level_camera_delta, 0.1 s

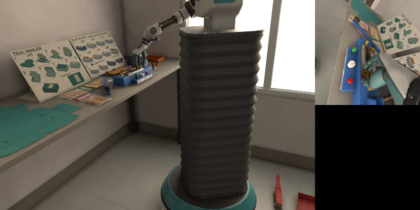R -132 411 1676, 1 100 0, -84 1 -55, 29, tips 15 24 125, 24 69 126, 6 69 125, -10 40 62, -22 39 57. Base. Camera 1277, -2 38 92, 100 5 0

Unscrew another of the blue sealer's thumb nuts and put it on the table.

R500500499500529501501t500500500i500501500m500500500r500500504l501500502 B500500500
